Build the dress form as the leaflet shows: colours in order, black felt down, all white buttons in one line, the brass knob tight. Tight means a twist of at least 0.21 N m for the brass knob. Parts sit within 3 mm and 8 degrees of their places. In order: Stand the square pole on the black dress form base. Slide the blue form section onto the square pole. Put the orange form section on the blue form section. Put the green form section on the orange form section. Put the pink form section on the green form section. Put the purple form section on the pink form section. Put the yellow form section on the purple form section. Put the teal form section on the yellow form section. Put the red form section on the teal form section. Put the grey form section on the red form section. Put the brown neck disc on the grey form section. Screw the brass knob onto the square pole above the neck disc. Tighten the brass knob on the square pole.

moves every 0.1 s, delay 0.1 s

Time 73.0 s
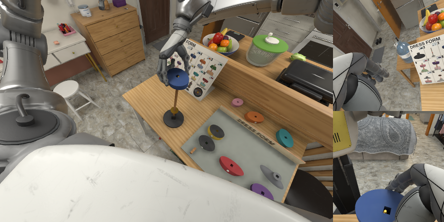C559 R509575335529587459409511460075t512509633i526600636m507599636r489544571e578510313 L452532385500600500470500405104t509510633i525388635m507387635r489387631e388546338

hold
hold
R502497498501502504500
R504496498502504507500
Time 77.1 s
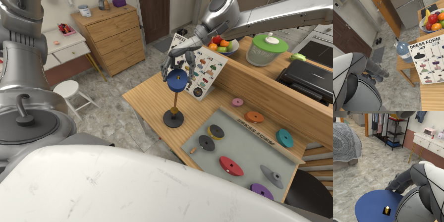C559 R509577335493590456402502518076t511505634i526598637m506596635r489544571e601509303 L452532385500600500470500405104t509510633i525388635m507387635r489387631e388546338

R501503498
R501509498
R500516498
R500522498
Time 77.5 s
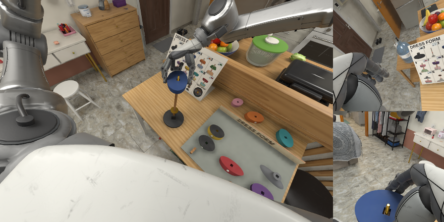C559 R509581335494590456402502518076t511505634i526598637m506596635r489544571e601511304 L452532385500600500470500405104t509510633i525388635m507387635r489387631e388546338

R500530498
R501537499
R501540499
R500540498
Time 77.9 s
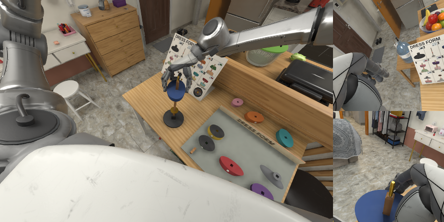C559 R509597335494590456402502518076t511505634i526598637m506596635r489544571e601521307 L452532385500600500470500405104t509510633i525388635m507387635r489387631e388546338

R499539498
R499539498
R500540499
R501540499
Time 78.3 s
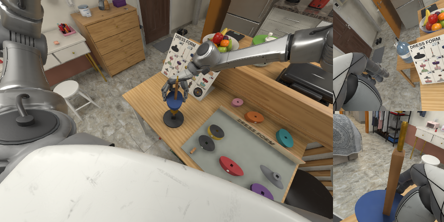C559 R508615335493590456402502518076t511505634i526598637m506596635r489544571e599533310 L452532385500600500470500405104t509510633i525388635m507387635r489387631e388546338

R501535499
R500529498
R500522498
R501515498
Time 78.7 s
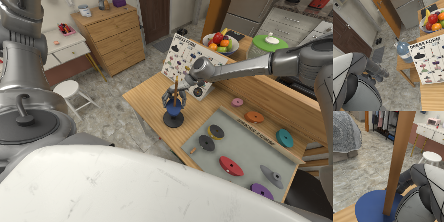C559 R508628335493590456402502518076t511505634i526598637m506596635r489544571e598543311 L452532385500600500470500405104t509510633i525388635m507387635r489387631e388546338

R501509498
R500504499
R500501499
hold
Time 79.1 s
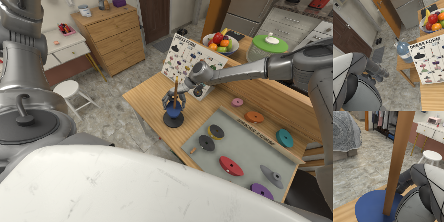C559 R508631335494590456402502518076t511505634i526598637m506596635r489544571e598545311 L452532385500600500470500405104t509510633i525388635m507387635r489387631e388546338

hold
Rt498489500i499506499m500514499
Rt499493501
Rt499495501m499514499
Rt499491499i500503500m500508500
